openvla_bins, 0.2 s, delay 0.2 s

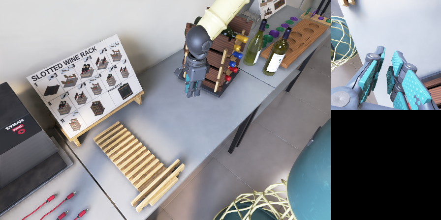R 108 -77 861, 0 63 78, -24 -76 61, 16. Base. Camera 1708, 0 -63 -77

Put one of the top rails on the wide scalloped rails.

113 164 120 129 119 115 36 128 128 128
